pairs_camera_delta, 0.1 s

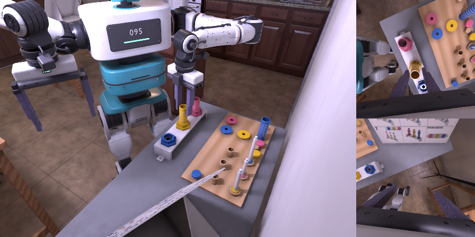R -308 -1 611, 0 78 62, -89 29 -36, 128. L 22 -36 842, 0 78 62, 70 45 -56, 44. Base. Camera 626, 0 -78 -62

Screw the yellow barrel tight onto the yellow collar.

R: position x=+0 y=+0 z=+0 | L: position x=+0 y=+1 z=+1 rotation rx=-0.3 ry=-1.7 rz=-1.9 | base forward=+0 left=+0 turn_left=+0.0
